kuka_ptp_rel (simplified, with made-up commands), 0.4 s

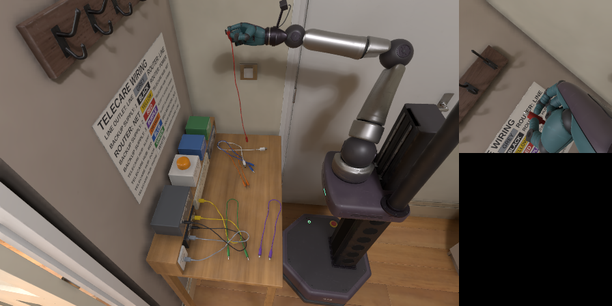R joints 112 43 110 96 -17 9 68, 548 -209 1471, 80 60 2, 60 -80 0, 1, tips 18 35 107, 18 56 108, 7 45 63, -10 43 56, -22 42 51. Torso joints 728. Base. Camera 394 685 1845, 14 -67 -73, -99 -13 -6

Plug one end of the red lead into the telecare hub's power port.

PTP_REL {A1 0.53, A2 3.05, A3 6.76, A4 3.02, A5 -45.87, A6 3.91, A7 44.27}
GRIP(0.4)
SET_thumb({thumb_x -1.0, thumb_y -7.0, thumb_z 4.0})
SET_index({index_x -2.0, index_y 5.0, index_z 4.0})
SET_middle({middle_x 0.0, middle_y 0.3, middle_z -0.2})
SET_ring({ring_x 0.2, ring_y 1.0, ring_z -1.0})
